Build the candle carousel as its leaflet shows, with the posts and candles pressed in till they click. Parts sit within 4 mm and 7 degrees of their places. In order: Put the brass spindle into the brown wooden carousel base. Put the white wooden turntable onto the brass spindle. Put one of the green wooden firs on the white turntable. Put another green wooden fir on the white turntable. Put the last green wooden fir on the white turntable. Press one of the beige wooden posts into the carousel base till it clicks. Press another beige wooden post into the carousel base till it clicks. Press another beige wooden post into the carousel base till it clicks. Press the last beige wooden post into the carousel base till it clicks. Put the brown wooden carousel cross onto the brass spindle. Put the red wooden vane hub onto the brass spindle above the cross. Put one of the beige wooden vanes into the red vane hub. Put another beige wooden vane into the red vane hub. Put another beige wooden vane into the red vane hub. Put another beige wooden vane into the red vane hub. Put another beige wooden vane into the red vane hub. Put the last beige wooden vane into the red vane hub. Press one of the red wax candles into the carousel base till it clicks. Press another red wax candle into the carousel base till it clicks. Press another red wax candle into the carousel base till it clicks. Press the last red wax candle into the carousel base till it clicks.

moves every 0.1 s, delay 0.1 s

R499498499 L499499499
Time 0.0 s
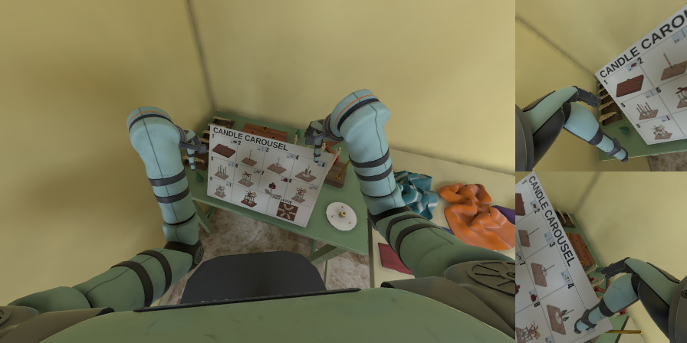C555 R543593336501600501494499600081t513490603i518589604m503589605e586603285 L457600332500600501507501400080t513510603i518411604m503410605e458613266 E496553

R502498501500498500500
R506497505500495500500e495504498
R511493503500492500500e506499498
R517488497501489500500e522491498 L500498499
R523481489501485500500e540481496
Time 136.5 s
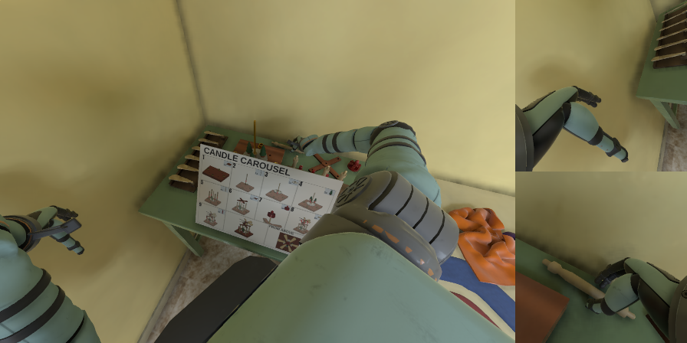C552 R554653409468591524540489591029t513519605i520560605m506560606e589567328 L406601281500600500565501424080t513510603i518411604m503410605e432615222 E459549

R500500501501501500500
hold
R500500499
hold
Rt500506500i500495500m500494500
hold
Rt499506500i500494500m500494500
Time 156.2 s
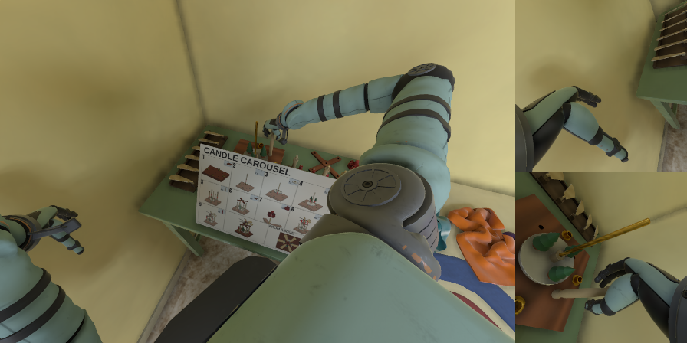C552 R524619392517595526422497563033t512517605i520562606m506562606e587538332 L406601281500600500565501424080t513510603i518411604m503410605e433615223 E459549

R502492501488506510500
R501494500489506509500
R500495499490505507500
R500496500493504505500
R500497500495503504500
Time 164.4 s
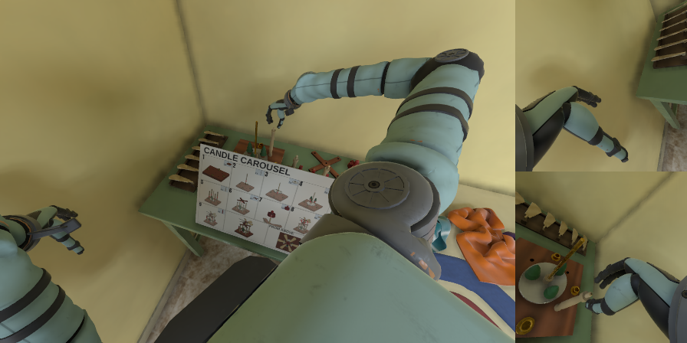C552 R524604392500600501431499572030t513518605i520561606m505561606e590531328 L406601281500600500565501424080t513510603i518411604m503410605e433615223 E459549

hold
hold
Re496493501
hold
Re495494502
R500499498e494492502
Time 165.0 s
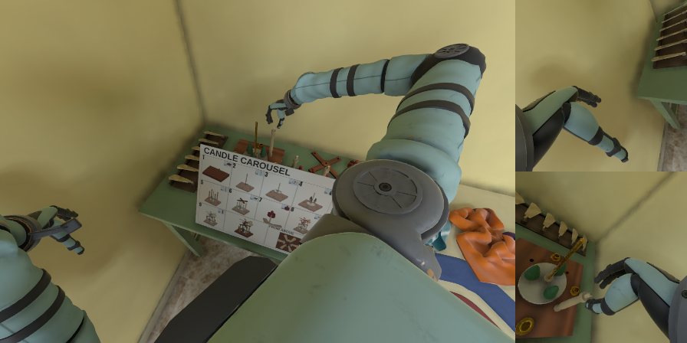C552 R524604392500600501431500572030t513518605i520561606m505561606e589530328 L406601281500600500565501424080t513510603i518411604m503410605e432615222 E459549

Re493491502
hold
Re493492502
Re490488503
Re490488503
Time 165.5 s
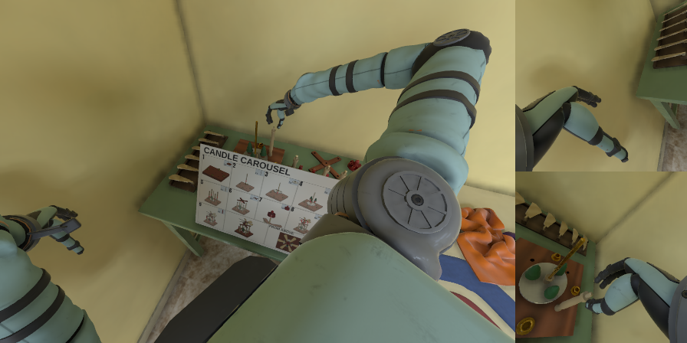C552 R524604392500600501431499572030t513518605i520561606m505561606e586525329 L406601281500600500565501424080t513510603i518411604m503410605e432615222 E459549

R500498498500500499500e490489503 Le501500500
Re493493502
hold
hold
hold
R504495506
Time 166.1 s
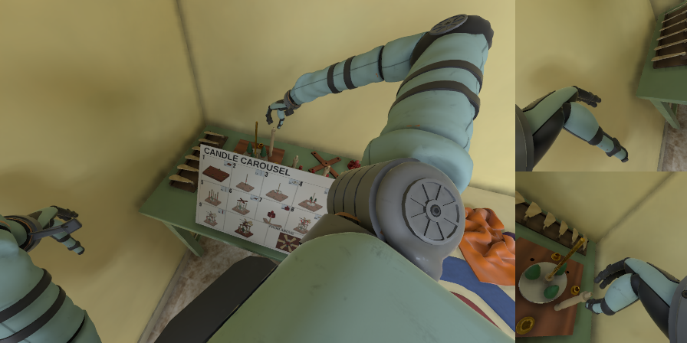C552 R524604392501600501431500572030t513518605i520561606m505561606e583521330 L406601281500600500565501424080t513510603i518411604m503410605e433615222 E459549

R509492513
R512494512500497500500e505510500
R514498507500495500500e509512498
R518502499500492500500
R522504491501488500500
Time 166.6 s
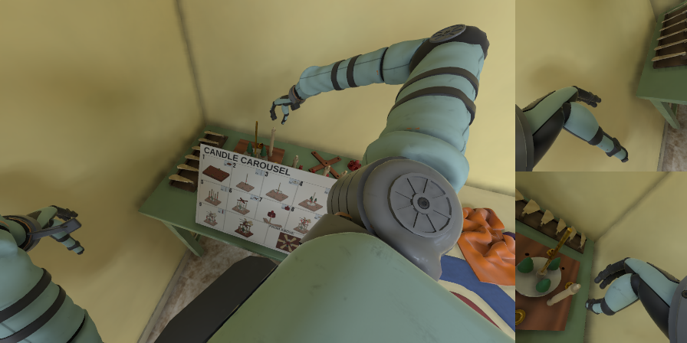C552 R529602397501600500428500569030t513518605i520561606m505561606e585524329 L406601281500600500565501424080t513510603i518411604m503410605e433615223 E459549

R525505482501485500500
R528506474500484500500
R529504467500483500500
R528502463499482500500
R528499459499481500500
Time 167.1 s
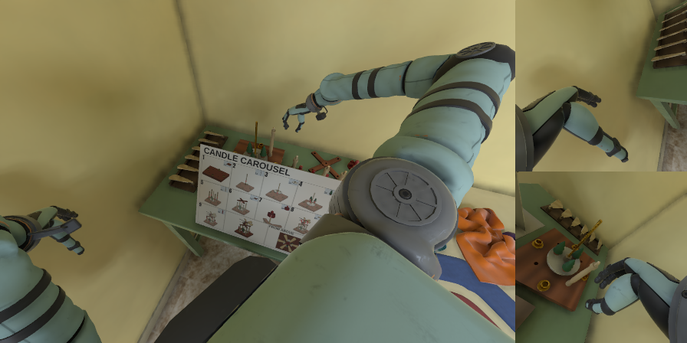C552 R543606387501600502412500547030t513518605i520561606m505561606e595527321 L406601281500600500565500424080t513510603i518411604m503410605e433615222 E459549

R527496456499482500500
R526492454499482500500e524505466
R525489453499482500500
R523488452499483500500
R521488452498484500500
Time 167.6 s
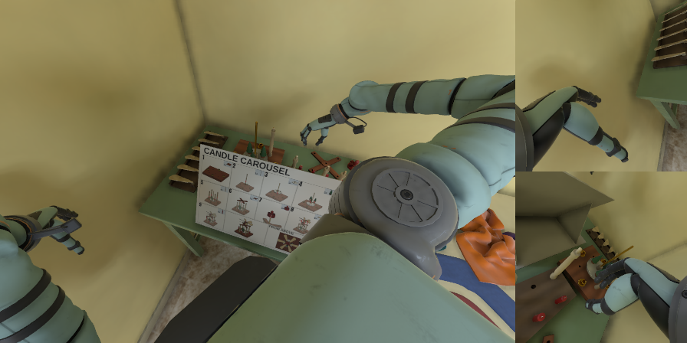C552 R558604364500600502401499515030t513518605i520561606m505561606e609529303 L406601281500600500565501424080t513510603i518411604m503410605e432615222 E459549

R517491455498485500500
R512494461498487500500
R507499470499490500500
R504503479499494500500
R502502489
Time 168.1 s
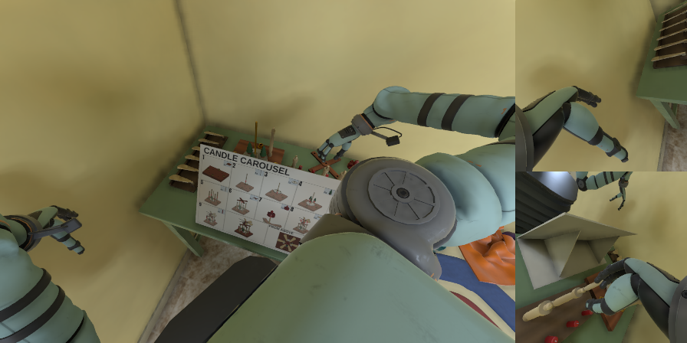C552 R566600343499600502401499490030t513518605i520561606m505561606e615529286 L406601281500600500565501424080t513510603i518411604m503410605e432615223 E459549

R500500496
hold
hold
hold
R500506499500500499500
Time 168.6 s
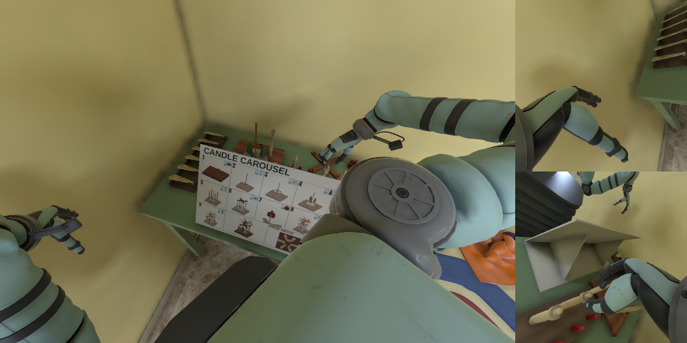C552 R567602340499600501401499488030t513518605i520561606m505561606e615530284 L406601281500600500565501424080t513510603i518411604m503410605e432615222 E459549

R500516499
R501521499
R501522498t500504500i500495500m500496500
R500519498t500507500i500493500m500494500
R500513498i500493500m500494500
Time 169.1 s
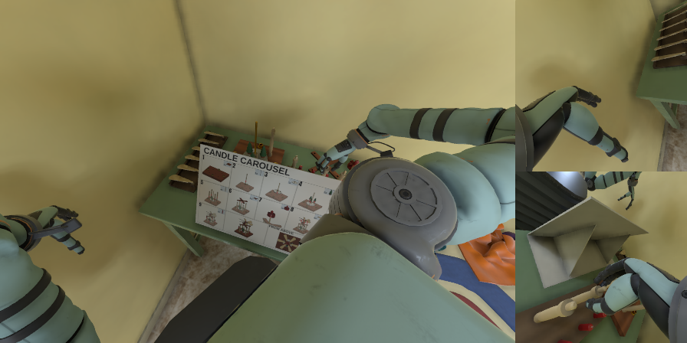C552 R567612340500600500401500487026t513520605i520558606m505559606e614531288 L406601281500600500565501424080t513510603i518411604m503410605e432615222 E459549

R500506498t500505499i500493499m500494499
Rt500505499i500493499m500494499
Rt500504500i500494500m500494500
Ri500495500m500495500
Rt500503500i500495500m500495500
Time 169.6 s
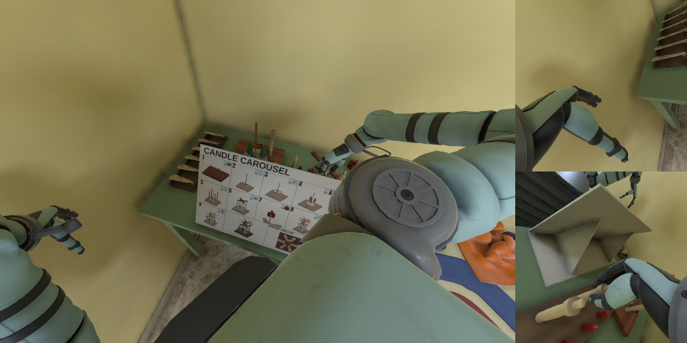C552 R567615340500600500401500488009t513528604i520548606m505550606e614532290 L406601281500600500565501424080t513510603i518411604m503410605e432615223 E459549

Rt500499500i500494500m500500499
Rt500503499i499499499m500499499
Ri499501499
Rt500505499i500501499m500497499
hold
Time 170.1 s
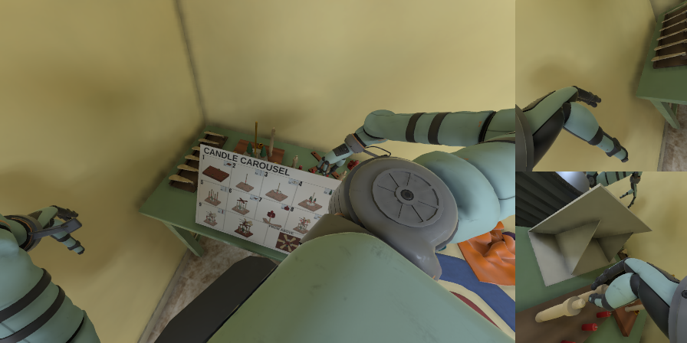C552 R567615340500600500401500488006t513528604i520545605m505549605e614532290 L406601281500600500565501424080t513510603i518411604m503410605e432615223 E459549

R500497498t500503500i500499500m500497500
R500492498
R499487499
R500485499
R499484498
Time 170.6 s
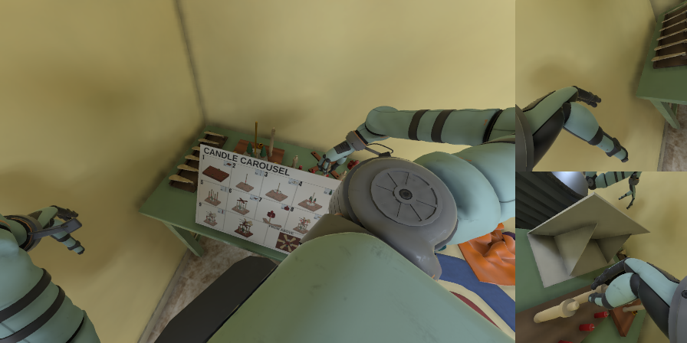C552 R567611340500600501401500487006t513528605i520545605m505548606e614531288 L406601281500600500565501424080t513510603i518411604m503410605e432615222 E459549

R492487497
R484491496
R475491495
R465490494
R457489495
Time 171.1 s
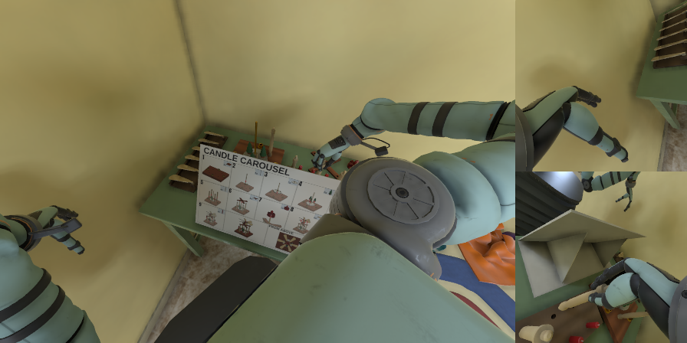C552 R558606338500600501401500488006t513528605i520545605m505548606e614529288 L406601281500600500565501424080t513510603i518411604m503410605e432615223 E459549

R451488497
R448488499500501501500
R448488501500504501500
R449488504501508501500
R450487507501512501500
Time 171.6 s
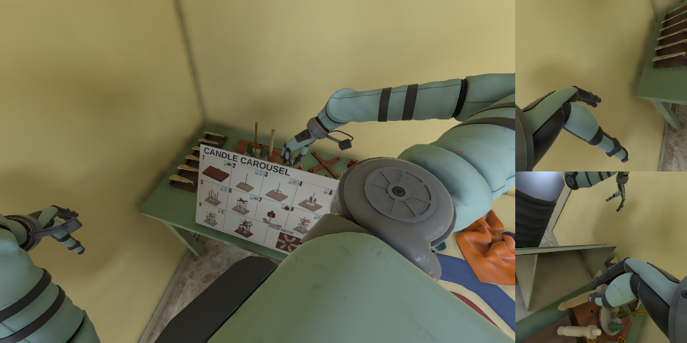C552 R531600339501600500400501492006t513528605i520545605m505548606e608526303 L406601281500600500565501424080t513510603i518411604m503410605e432615222 E459549

R451488512501515502500
R452490517502517502500
R457493520502517502500
R461496523502518502500
R465501528503519501500
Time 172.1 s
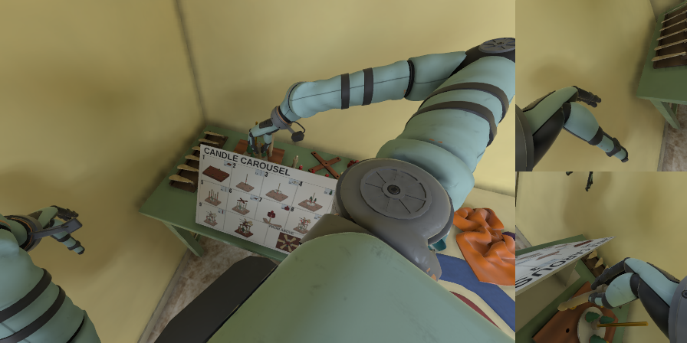C552 R506596348499600501402499521006t513528605i520545605m505548606e595526321 L406601281500600500565501424080t513510603i518411604m503410605e432615222 E459549

R468507532503518501500
R472513534502517501500e468506525
R477518535502516500500e469508522
R482520531503513500500
R488521524503509500500
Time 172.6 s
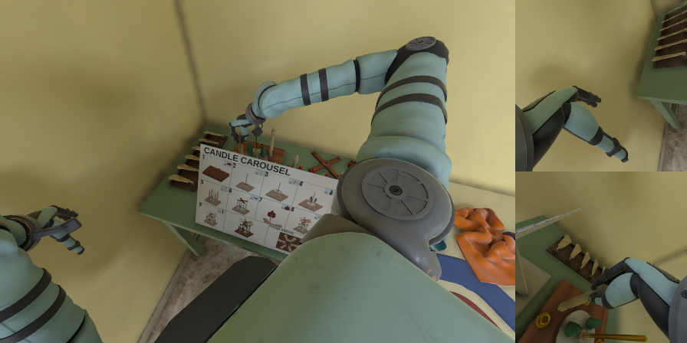C552 R490603366500600504413498550006t513528605i520545605m505548606e578529335 L406601281500600500565501424080t513510603i518411604m503410605e433615223 E459549

R493517516502505500500
R497511510
R499505505
hold
hold
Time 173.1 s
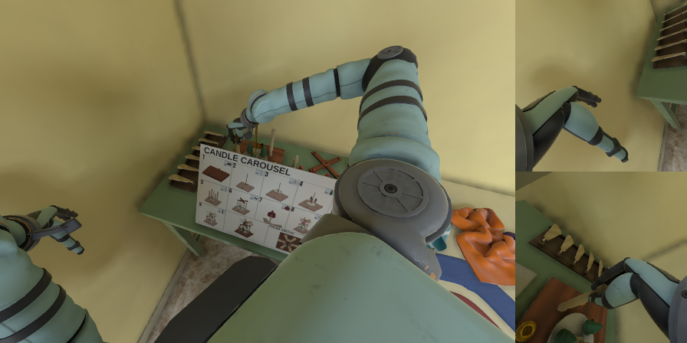C552 R487611372500600505417497555006t513528605i520545605m505548606e571534340 L406601281500600500565501424080t513510603i518411604m503410605e433615223 E459549

hold
hold
hold
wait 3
R500498499501500501500
R500498500501500502500
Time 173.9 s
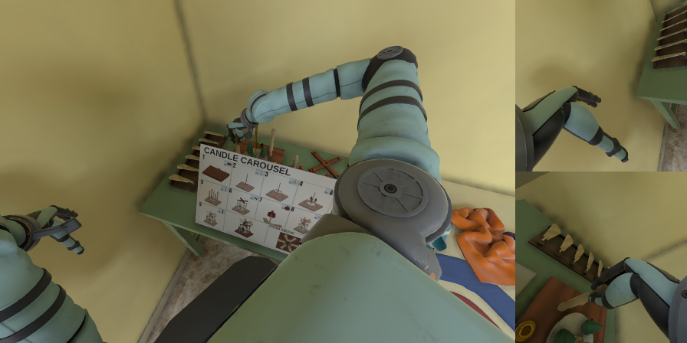C552 R487611373500600506417497555006t513528605i520545605m505548606e571534340 L406601281500600500565501424080t513510603i518411604m503410605e433615223 E459549

R501499499
R501501499501500501500
hold
hold
hold
